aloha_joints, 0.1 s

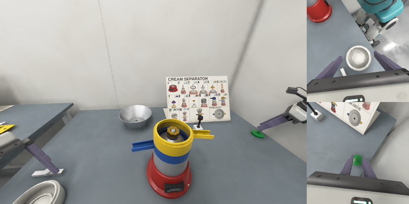R joints 106 66 -110 42 -59 76 -59, 551 -604 843, 39 23 -89, 51 -86 0, 34. L joints 97 90 -86 116 -58 96 -80, 302 329 862, -16 -42 -89, -94 35 0, 128. Torso joints 210. Base. Camera 161 -5 1208, 89 -5 -46, -5 -100 0
[1.694, 1.574, -1.499, 2.026, -1.014, 1.679, -1.398, 1.00, 1.842, 1.160, -1.920, 0.733, -1.022, 1.327, -1.022, 0.27, 0.210, 0.000, 0.000, 0.000]

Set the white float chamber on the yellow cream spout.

[1.680, 1.580, -1.507, 2.034, -1.028, 1.659, -1.406, 1.00, 1.842, 1.160, -1.920, 0.733, -1.022, 1.327, -1.022, 0.27, 0.210, 0.000, 0.000, 0.000]
